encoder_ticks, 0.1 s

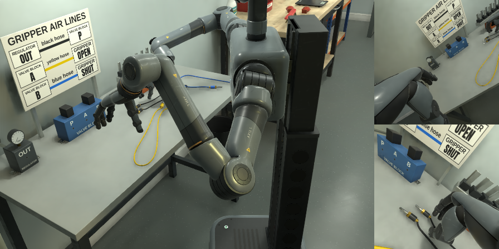R joints 23 90 -34 117 -127 57 -110, 512 -316 910, 4 8 -100, 93 -38 0, 25, tips 17 26 123, 25 68 125, 6 68 124, -13 40 66. L joints 14 62 21 136 80 -99 18, 457 298 1138, 0 1 -100, -91 42 0, 96, tips 17 13 122, 29 -106 123, 6 -107 125, -18 -107 121. Torso joints 655. Base. Camera 189 1179 1687, 8 -84 -53, -100 -5 -6
2311,3073,1667,3374,602,2699,800,25,17,26,123,25,68,125,6,68,124,-13,40,66,2210,2753,2283,3591,2954,920,2254,96,17,13,122,29,-106,123,6,-107,125,-18,-107,121,655,0,0,2048

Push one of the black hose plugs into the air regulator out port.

2338,3010,1652,3365,563,2743,819,25,17,26,123,25,67,124,6,68,124,-13,40,67,2210,2753,2283,3591,2954,920,2253,96,17,13,122,29,-106,123,6,-107,125,-18,-107,121,655,0,0,2048
